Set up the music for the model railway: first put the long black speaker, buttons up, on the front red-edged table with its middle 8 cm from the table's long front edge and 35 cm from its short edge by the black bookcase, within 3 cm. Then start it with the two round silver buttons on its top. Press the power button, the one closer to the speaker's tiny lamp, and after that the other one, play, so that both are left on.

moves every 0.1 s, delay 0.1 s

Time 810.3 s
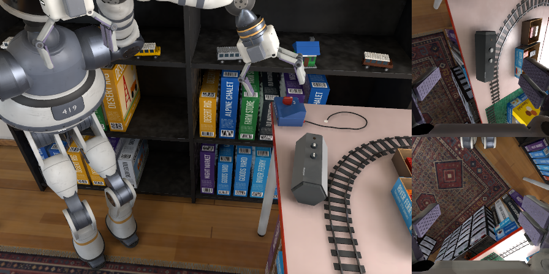C541 R434583411500600501577499563120e377548384 L543612429545588487585453476120e450554441

hold
hold
hold
hold
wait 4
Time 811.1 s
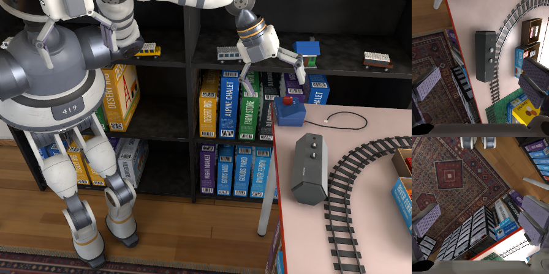C541 R434583411500600501577499563120e377548384 L543612429545588487585453476120e450554441

hold
hold
hold
hold
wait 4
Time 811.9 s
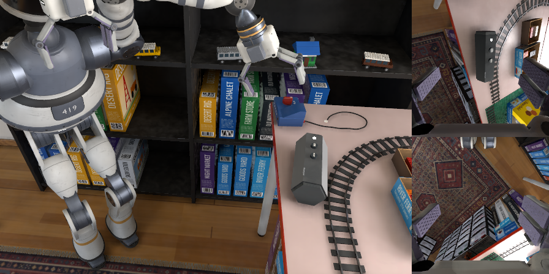C541 R434583411500600501577499563120e377548384 L543612429545588487585453476120e450553441

hold
hold
hold
hold
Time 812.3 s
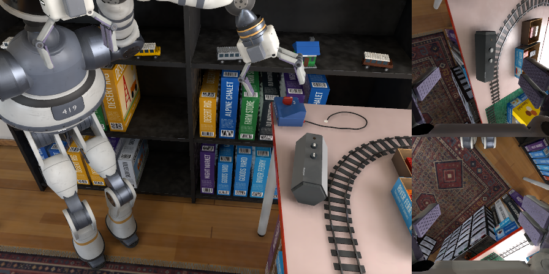C541 R434583411500600501577499563120e377548384 L543612429545588487585453476120e450554441

hold
hold
hold
hold
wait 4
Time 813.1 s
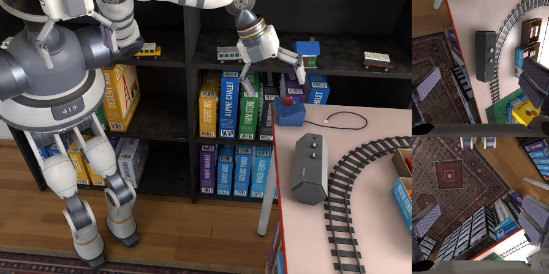C541 R434583411500600501577499563120e377548384 L543612429545588487585453476120e450554441

hold
hold
hold
hold
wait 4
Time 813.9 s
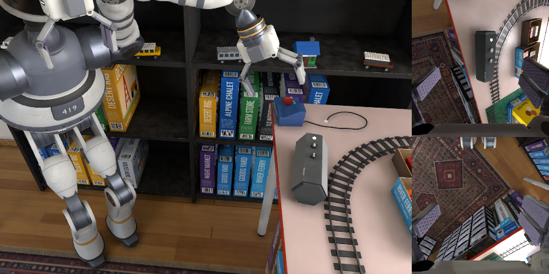C541 R434583411500600501577499563120e377548384 L543612429545588487585453476120e450554441

hold
hold
hold
hold
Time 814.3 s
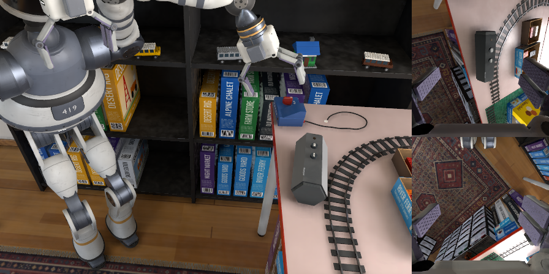C541 R434583411500600501577499563120e377548384 L543612429545588487585453476120e450554441

hold
hold
hold
hold
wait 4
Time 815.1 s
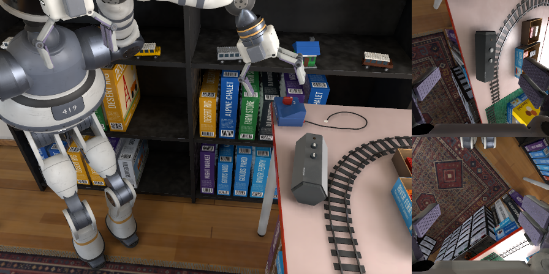C541 R434583411500600501577499563120e377548384 L543612429545588487585453476120e450554441

hold
hold
hold
hold
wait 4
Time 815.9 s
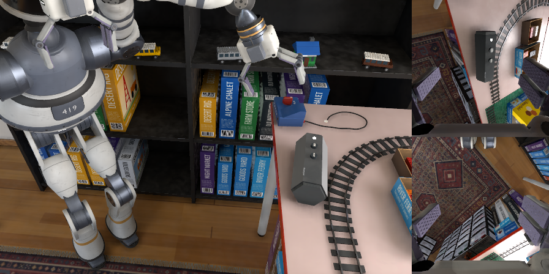C541 R434583411500600501577499563120e377548384 L543612429545588487585453476120e450554441

hold
hold
hold
hold
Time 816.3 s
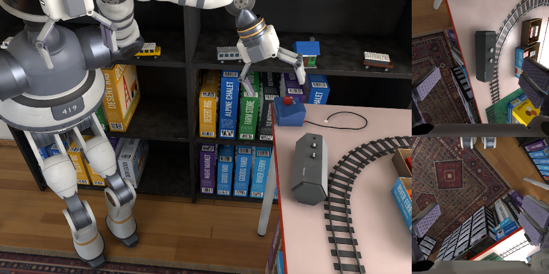C541 R434583411500600501577499563120e377548384 L543612429545588487585453476120e450553441

hold
hold
hold
hold
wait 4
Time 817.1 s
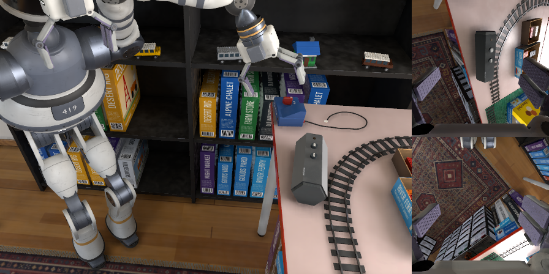C541 R434583411500600501577499563120e377548384 L543612429545588487585453476120e450554441

hold
hold
hold
hold
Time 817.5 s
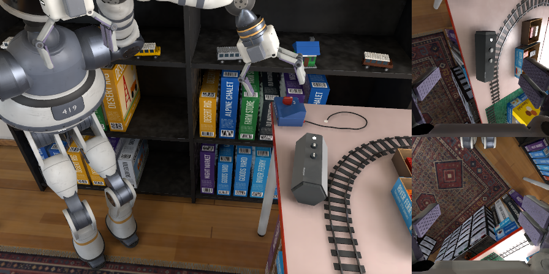C541 R434583411500600501577499563120e377548384 L543612429545588487585453476120e450554441

hold
hold
hold
hold
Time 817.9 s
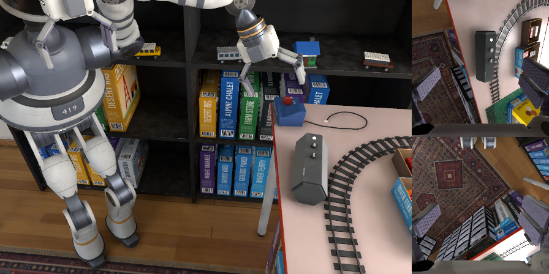C541 R434583411500600501577499563120e377548384 L543612429545588487585453476120e450554441

done
